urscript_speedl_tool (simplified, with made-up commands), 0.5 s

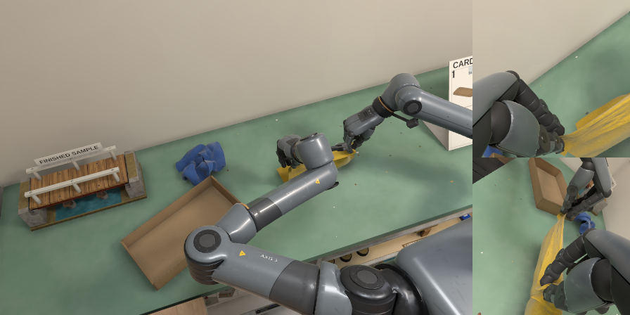R 296 886 746, -4 100 -1, -99 -4 -16, 0, tips 15 48 122, 25 60 125, 6 45 63, -14 43 56. L 108 879 695, -3 100 6, 38 7 -92, 0, tips 16 -38 125, 24 -52 125, 6 -51 126, -13 -48 121. Camera 1027, -5 77 63, 100 7 0

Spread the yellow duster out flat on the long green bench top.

right: speedl(in_tool([0.077, -0.020, 0.084, 0.02, 0.01, -0.07]), a=5)
right: rq_move(254)
right: set_thumb([0.000, 0.000, 0.000])
right: set_index([0.000, 0.000, 0.000])
right: set_middle([0.000, 0.000, 0.000])
right: set_ring([0.000, 0.000, 0.000])
left: speedl(in_tool([0.001, 0.085, 0.080, -0.02, 0.00, 0.00]), a=5)
left: rq_move(255)
left: set_thumb([0.000, 0.000, 0.000])
left: set_index([0.000, 0.000, 0.000])
left: set_middle([0.000, 0.000, 0.000])
left: set_ring([0.000, 0.000, 0.000])
